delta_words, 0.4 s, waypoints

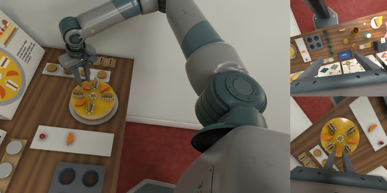R -181 681 511, 0 100 0, -74 0 -68, 28. L -265 369 -174, 0 100 0, -17 0 -98, 128. Base. Camera 801, 11 83 55, 99 -13 0

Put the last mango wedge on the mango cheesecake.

R left 16 up 13 near 149 cw 27 L right 0 tipaway 0 B500500500
